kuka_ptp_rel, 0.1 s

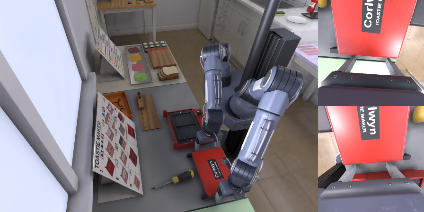R joints -57 82 10 57 -22 61 -16, 316 312 845, 0 0 -100, 100 0 0, 90. L joints 46 30 -10 95 -11 39 -136, 314 563 843, 0 0 -100, -100 -1 0, 90. Torso joints 524. Base. Camera 662 840 1691, -14 -71 -69, -98 20 -1

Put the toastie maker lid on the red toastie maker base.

L: PTP_REL {A1 -0.10, A2 -0.09, A3 -0.03, A4 0.21, A5 -0.05, A6 -0.11, A7 0.12}
